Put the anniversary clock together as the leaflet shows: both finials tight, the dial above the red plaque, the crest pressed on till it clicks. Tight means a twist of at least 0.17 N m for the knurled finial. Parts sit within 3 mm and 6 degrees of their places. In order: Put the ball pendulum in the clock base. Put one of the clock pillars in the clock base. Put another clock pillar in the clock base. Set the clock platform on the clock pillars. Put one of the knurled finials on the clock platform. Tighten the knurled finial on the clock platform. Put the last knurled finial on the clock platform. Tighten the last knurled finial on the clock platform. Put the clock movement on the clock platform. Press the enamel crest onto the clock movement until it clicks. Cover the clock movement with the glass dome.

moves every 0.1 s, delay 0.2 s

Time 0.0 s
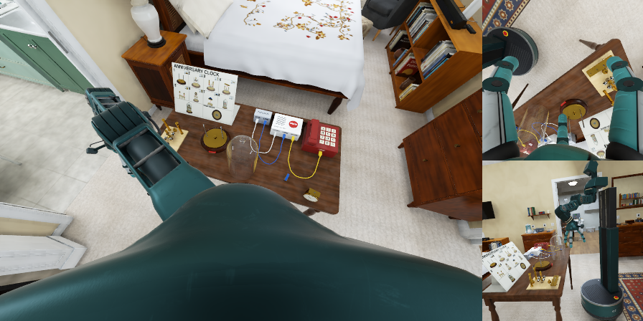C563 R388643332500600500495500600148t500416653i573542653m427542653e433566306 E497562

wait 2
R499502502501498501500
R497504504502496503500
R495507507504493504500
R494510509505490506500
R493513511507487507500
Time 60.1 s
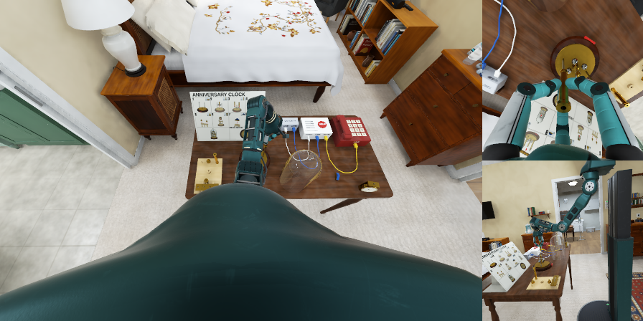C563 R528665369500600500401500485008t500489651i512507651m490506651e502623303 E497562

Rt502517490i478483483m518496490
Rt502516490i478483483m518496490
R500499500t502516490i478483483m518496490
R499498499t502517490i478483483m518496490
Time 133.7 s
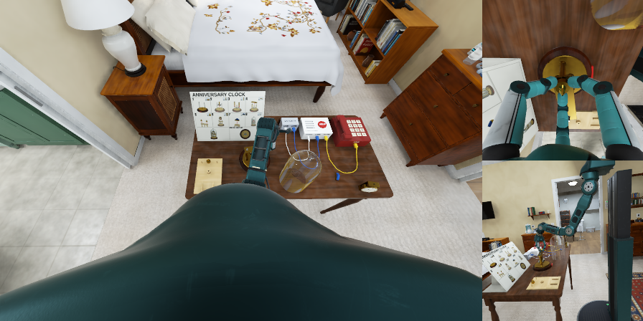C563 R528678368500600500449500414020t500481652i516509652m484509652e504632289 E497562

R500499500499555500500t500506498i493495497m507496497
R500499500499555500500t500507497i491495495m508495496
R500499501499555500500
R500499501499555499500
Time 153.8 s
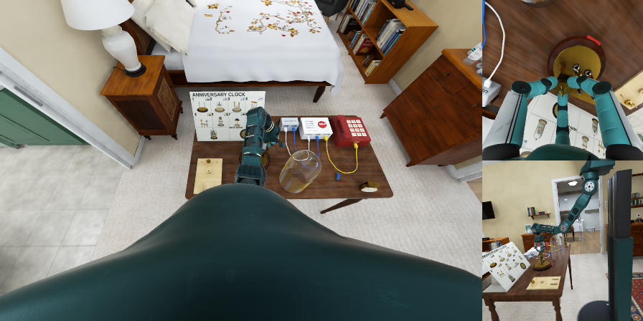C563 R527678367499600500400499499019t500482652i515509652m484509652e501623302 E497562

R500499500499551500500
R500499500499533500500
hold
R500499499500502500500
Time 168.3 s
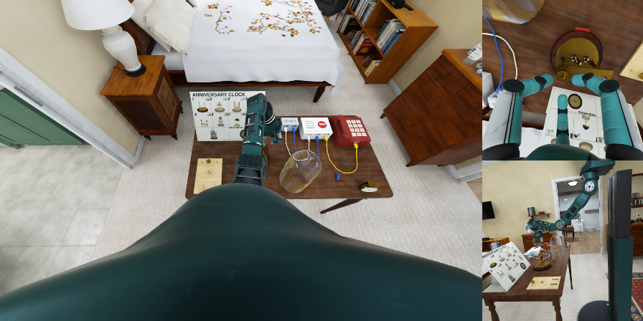C563 R527667368500600500402500520038t500473652i523513652m477513652e502619306 E497562

R478505497500479500500
R474509497500479500500
R473511497500480500500
R472510499500480500500
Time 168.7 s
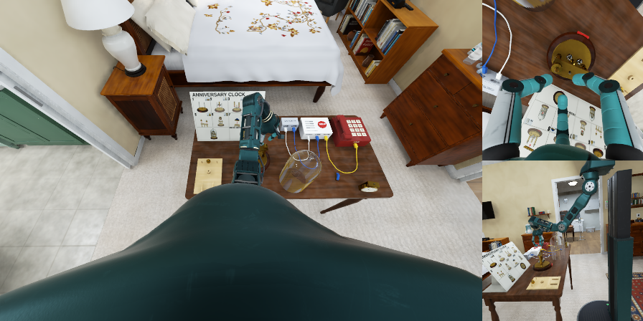C563 R522663367500600500400500491039t500472652i524514653m476514653e499623302 E497562

R472510499500480500500
R472511499500480500500
R473511498500480500500
R473511498500480501500
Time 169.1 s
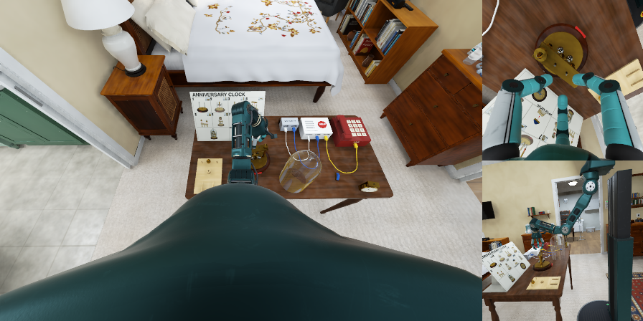C563 R511667366500600500407500463039t500472652i524514653m476514653e494628297 E497562

R473510498501480501500
R473509498501480501500
R474509498500480500500
R473509498500480500500
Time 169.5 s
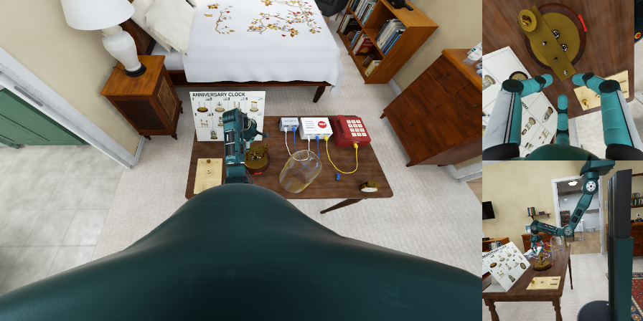C563 R500672366500600500422500438039t500472652i524514653m476514653e491631291 E497562

R469510498500480500500
R464512497500480501500
R455517498500479501500
R448522498501480500500
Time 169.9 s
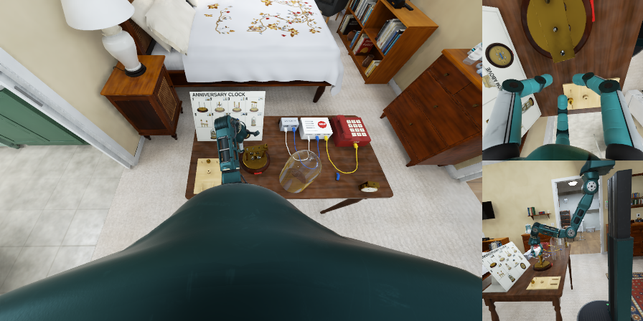C563 R488676365500600500442500418039t500472652i524514653m476514653e488633287 E497562

R446525497501480500500
R446524495500480501500
R446522494500480501500
R448522494500480501500
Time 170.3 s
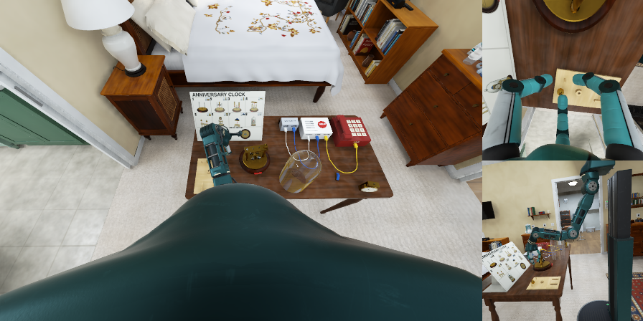C563 R468684364501600500468500405039t500472652i524514653m476514653e482634285 E497562

R461522496500482501500
R475521498501484501500
R489516500501489500500
R497511500500493500500
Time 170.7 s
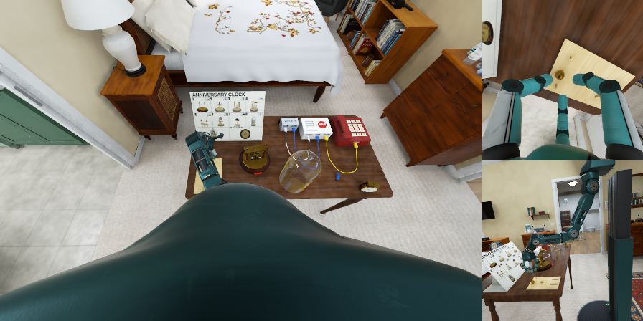C563 R448693362500600499496499400039t500472652i524514653m476514653e476632285 E497562

R500505501500496501500
hold
R501500500
hold
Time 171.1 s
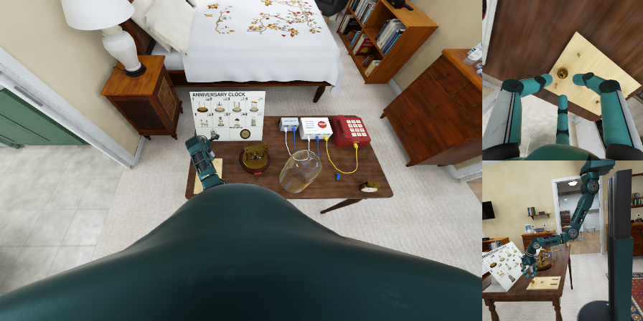C563 R445698362500600500508500400039t500472652i524514653m476514653e475632285 E497562

hold
R500500500
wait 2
R500501500
hold
R500501500
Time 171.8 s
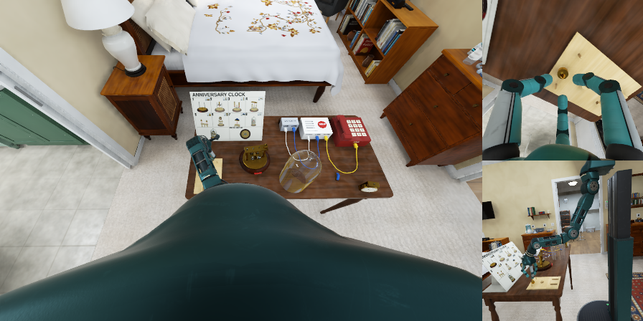C563 R445698362500600500508500400039t500472652i524514653m476514653e476632285 E497562

hold
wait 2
R500510500
R500520500
R501526501
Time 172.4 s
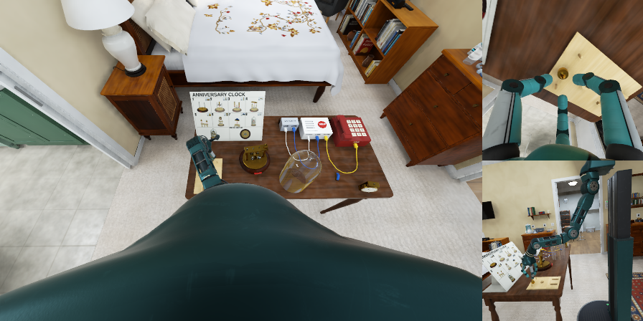C563 R445699362500600500508500400039t500472652i524514653m476514653e476632285 E497562

R501525502
R501519501
R500511500
R500505500
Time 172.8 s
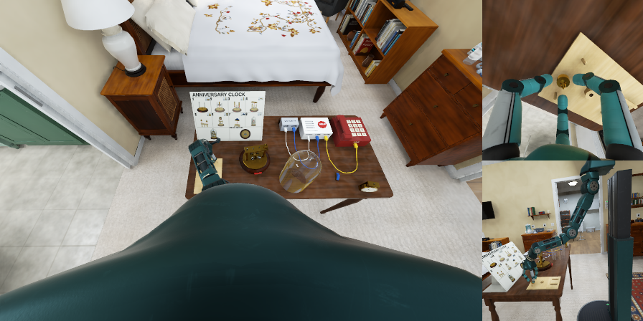C563 R446708362500600500508500400039t500472652i524514653m476514653e475631288 E497562

hold
R500501499
hold
Ri501500500
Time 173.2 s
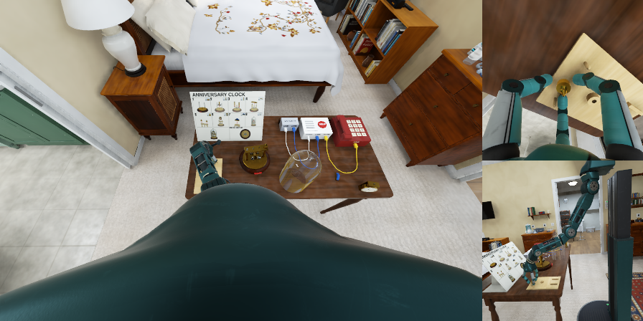C563 R446711362500600500508500400039t500472652i524514653m476514653e474630289 E497562

hold
Rt500501501i498499500m503499500
R500500499500500499500t500507501i493496500m507496500
Rt500511500i490494500m510494500
R500500499i492495500m508496500
Rt500504498i495497498m506497498
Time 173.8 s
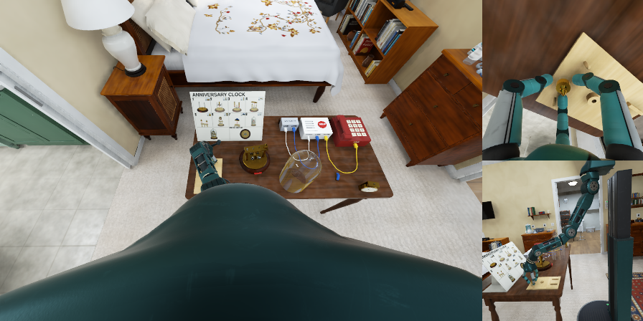C563 R446711362500600500508500400035t500474653i522513653m478513653e474630289 E497562

Rt500506497i492495496m508495496
Rt500507497i491495495m509495495
Rt500509497i490494495m510494495
Rt500507498i491495496m508495497
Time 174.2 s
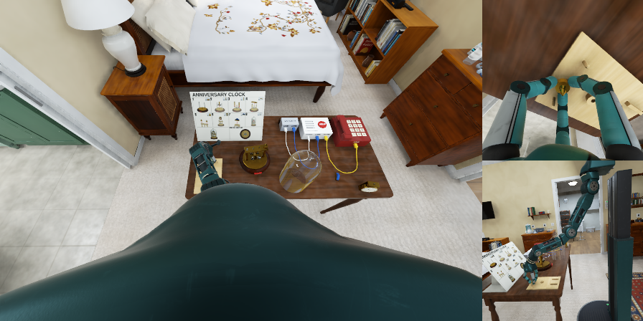C563 R446711361501600500508500400021t500481652i516509652m485509652e474630288 E497562

hold
hold
R500499500m508495496
R500495500e500495500
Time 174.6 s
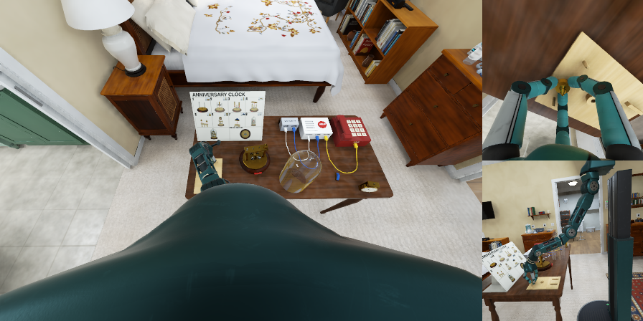C563 R446711362501600500508500400020t500482652i516509652m485509652e474630288 E497562

R500487500e500486500
R500479501e500479500
R500477500e500478500
R500481500e500480500
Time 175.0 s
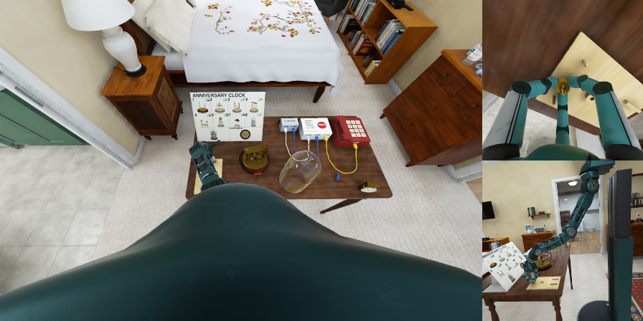C563 R446711361501600500508500400020t500482652i516509652m485509652e474630288 E497562

R500489500e500487500
hold
hold
R511493500500502500500
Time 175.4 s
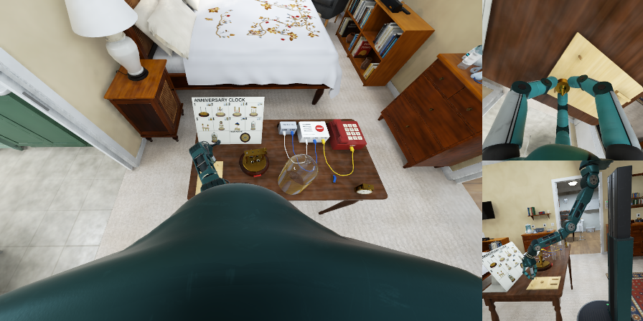C563 R445711362500600500508500400020t500482652i516509652m485509652e474630289 E497562

R523486500500505500500
R537479501500509500500
R544474502500511500500
R549470503500512500500
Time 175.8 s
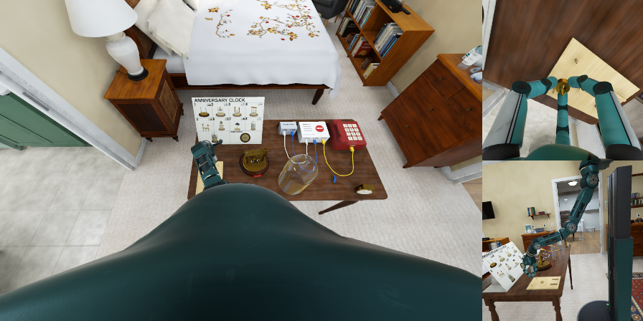C563 R450708362501600500505500400020t500482652i516509652m485509652e477632286 E497562

R550470504500512500500t500508496i490493495m510494495
R550471504499512500500t500509496i489492495m511494494
R550473503499512500500t500510495i489492494
R551474502500512499500i489492494
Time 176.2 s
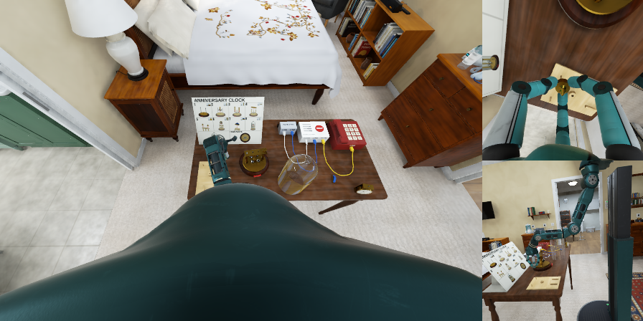C563 R469697363500600501489501401020t500482652i516509652m485509652e484636282 E497562

R551474501500512499500i489492494m511493494
R546475500500511499500t500509496i489492494
R539477501499509500500i489492494
R528484500499506499500i489492494
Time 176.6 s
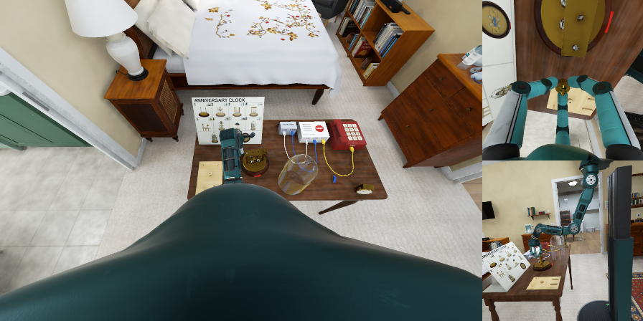C563 R490686364500600501472500404019t500482652i516509652m485509652e491636281 E497562

R517490500500504499500t500506497i493494496m508496496
R508495499i493494496
R503498499500501500500i493494496
R501499500i493494496
